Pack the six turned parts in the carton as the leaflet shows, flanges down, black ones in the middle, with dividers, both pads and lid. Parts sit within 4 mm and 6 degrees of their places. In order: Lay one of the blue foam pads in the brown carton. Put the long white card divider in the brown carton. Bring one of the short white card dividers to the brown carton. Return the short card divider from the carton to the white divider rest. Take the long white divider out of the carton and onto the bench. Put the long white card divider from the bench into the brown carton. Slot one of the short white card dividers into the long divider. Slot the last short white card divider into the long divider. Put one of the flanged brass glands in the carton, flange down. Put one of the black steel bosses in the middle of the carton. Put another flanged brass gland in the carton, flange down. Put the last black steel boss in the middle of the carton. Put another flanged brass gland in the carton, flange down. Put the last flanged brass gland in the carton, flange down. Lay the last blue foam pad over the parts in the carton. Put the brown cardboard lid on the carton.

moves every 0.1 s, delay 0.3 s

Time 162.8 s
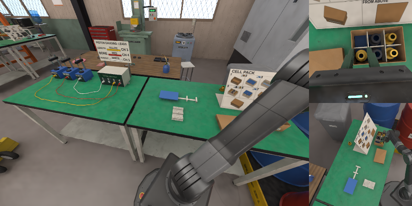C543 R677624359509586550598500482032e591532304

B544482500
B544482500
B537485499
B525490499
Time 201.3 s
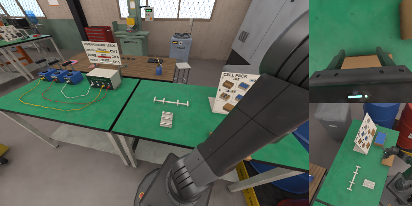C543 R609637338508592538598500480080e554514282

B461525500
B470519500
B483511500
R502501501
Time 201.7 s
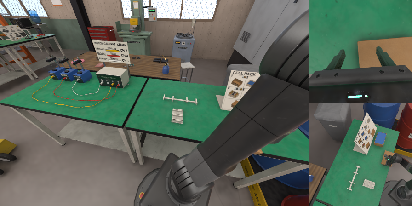C543 R610636338508592538598500480080e556514283

hold
hold
hold
hold
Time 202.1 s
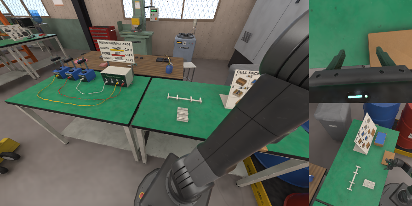C543 R610637338508592538598500480080e556514283

R501499497502503504462
R502499493504506508500
R504500489507510512500
R505499486510513515500
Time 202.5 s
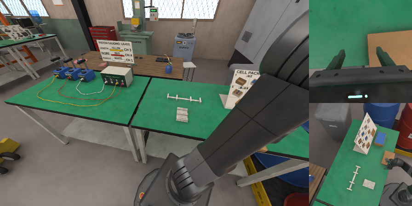C543 R610636337505591540597505476080e556514283

R506498485511514517500
R506498486512514517500
R507498486513514516500
R507498486514514516500
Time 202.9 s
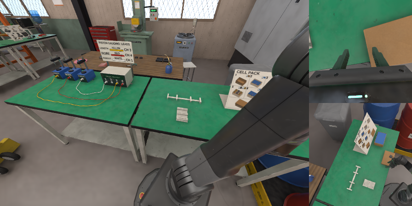C543 R613636331494584554587531461042e563515280

R507498487514514516500
R507499487515513515500
R507499488516513514500
R507499488516514514500
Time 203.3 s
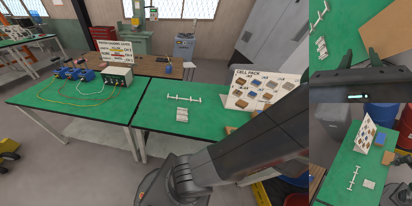C543 R616635325488568572566560455042e573518275

R507499488516513514500
R508500488517513514500
R508502489517513513500
R508504489517513513500
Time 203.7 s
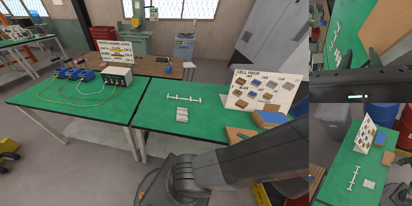C543 R619635320491548587545580460042e586525268

R508505489517513513500
R507506489517513513500
R507506489517513512500
R507506490515512510500
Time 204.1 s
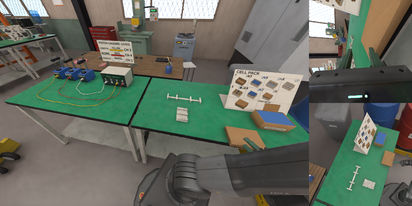C543 R624637314505520598517596480042e601535259

R505504493511508507500
R503503495507505504500
R501501498503503502500
R500500500
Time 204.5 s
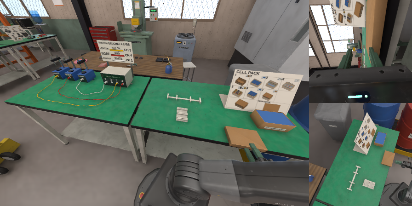C543 R626639311517503598502600497042e612547252

hold
R499500501500500500500
R499501501
R500507502
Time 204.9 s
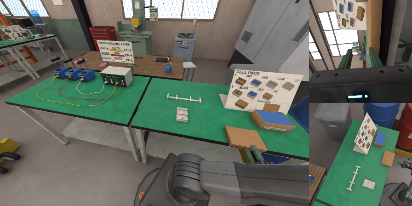C543 R627639310520500598500600500042e613549251

R500515504
R500519506
R501519507
R501515508
R501509508
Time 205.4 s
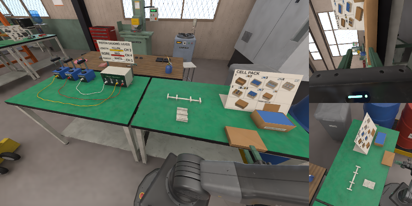C543 R627645312520500598500600500042e618555252

R500504508
R500501508
R500500505
hold
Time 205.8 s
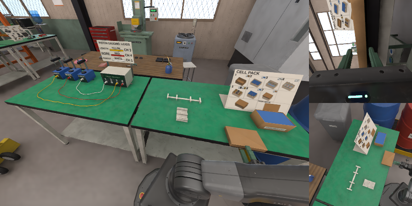C543 R628650315520500598500600500042e623560256

hold
R499499500500500500460
R499499500500500500460
R499500500500500500460
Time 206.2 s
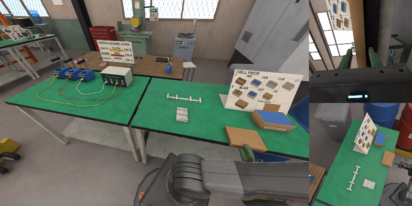C543 R628650316520500598500600500042e623560257

R499500500500500500470
hold
hold
hold
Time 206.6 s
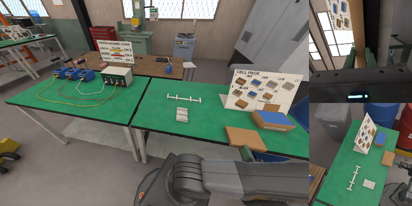C543 R628650316520500598500600500025e623560257

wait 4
R500500501
hold
hold
hold
R499490500
R501479501
R506469504498499497500
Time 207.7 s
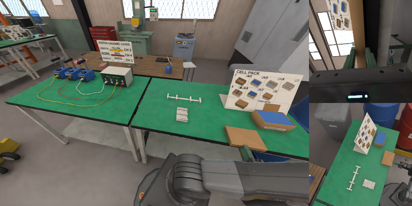C543 R628650316520500598500600500025e623560257

R513464508496498495500
R520462512495497494500
R527463515494497493500
R533467517494497494500
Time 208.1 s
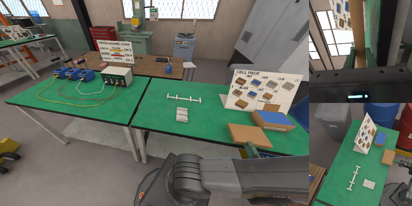C543 R631638318518503598504600497025e613546262

R537472519495498495500
R540479521496499497500
R543486523496500499500
R545492523497501501500
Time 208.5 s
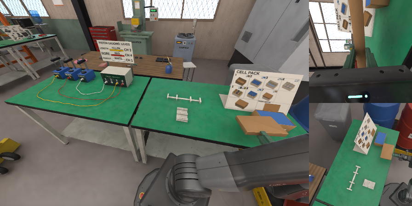C543 R646623325514510598513598488025e602535270

R546497523498502503500
R546501523498502504500
R545505523499503504500
R543508521499504505500
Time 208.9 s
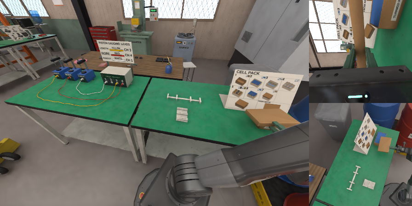C543 R668619337514516598510598482025e604537277

R538509519499504505500
R528508514500503504500
R517507508500502503500
R508504504
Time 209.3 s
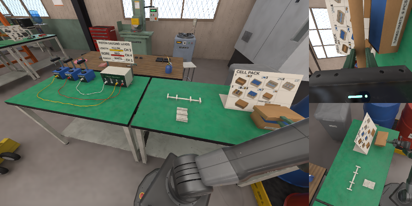C543 R685622345517519597503598480025e613545283

hold
hold
hold
hold
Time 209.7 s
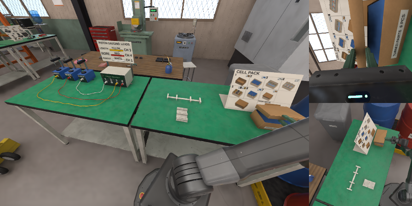C543 R690624348518519597500598480025e615548285

hold
R498499499
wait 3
R499503500501500500500
R499508500
R499509500
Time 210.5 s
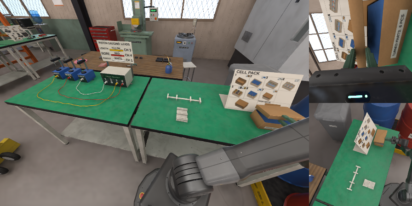C543 R690624347518519597500598481025e615548285

R500508500
R500506499501499501500
R500503499501499502500
R500502498500500502500
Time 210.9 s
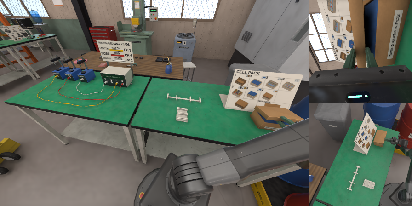C543 R690628347517518597500598481025e618551285

R499502498
R498502497502500501500
R497502497503500500500
R498503497503500499500
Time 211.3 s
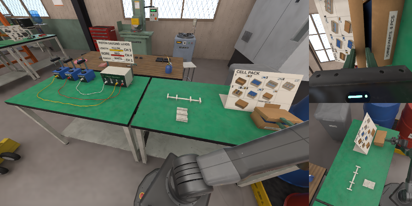C543 R690629347517519597497598482025e619553284

R498504498503500499500
R499504499503500499500
R499504499503500499500
R498505499503500499500
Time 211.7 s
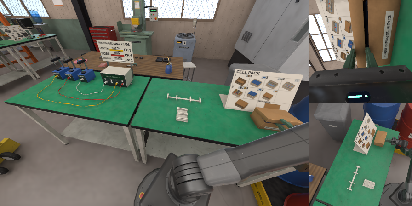C543 R690631346517513598498599487025e621555284

R498506499504500500500
R498506499504500499500
R498507499504500499500
R499507499503500499500
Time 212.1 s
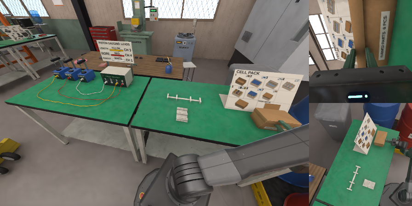C543 R690634345517508598498600492025e623558284

R499506499503499499500
hold
hold
hold
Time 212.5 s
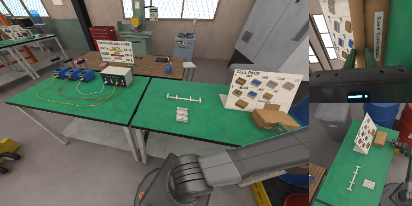C543 R690638345517502599499600498025e626563285

hold
R498499500500500500515
hold
hold
hold
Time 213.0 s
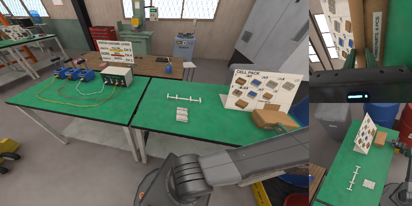C543 R690637345517503599500600497025e626563285

hold
hold
hold
hold
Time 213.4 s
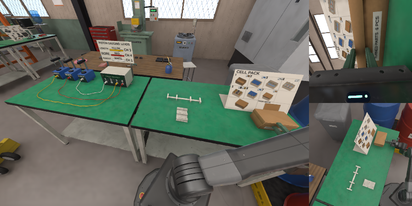C543 R690637345517503599499600497040e626563285

R498498493
R497496485
R496491482
R495485482
R495474482
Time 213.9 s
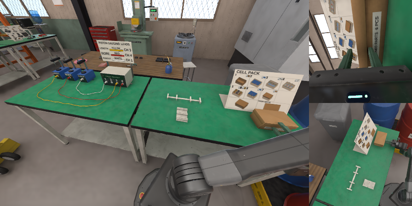C543 R689636341517503598499600497040e626562283

R495465481500500500540
R495463482500500500540
R496466483500500500540
R497475487500499500540
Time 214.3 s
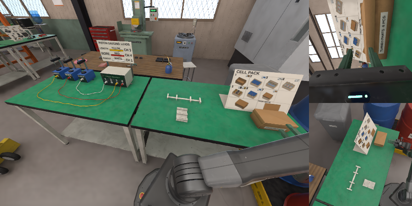C543 R688626334517503598499600497040e621554277

R497484492500499500540
R499492497500500500534
R499497499
R499499500
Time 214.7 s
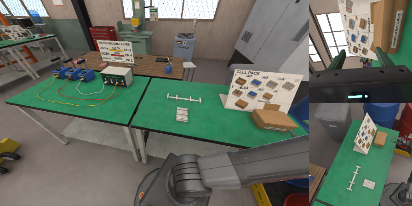C543 R687615328517503599499600497104e615548273

hold
hold
hold
hold
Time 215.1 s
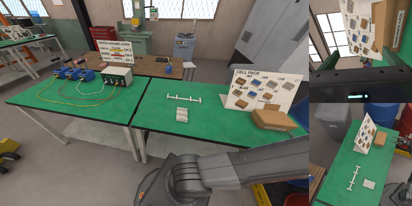C543 R687615328517503599499600497110e615547273

hold
hold
hold
hold
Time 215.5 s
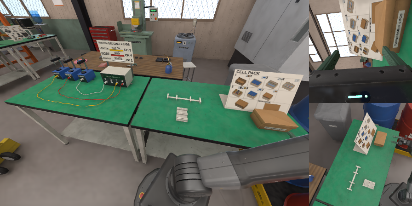C543 R687615328517503599499600497110e615547273

hold
hold
hold
hold
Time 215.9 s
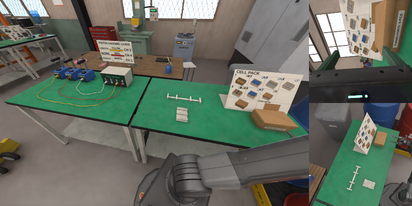C543 R687615328517503599499600497110e615547273

done
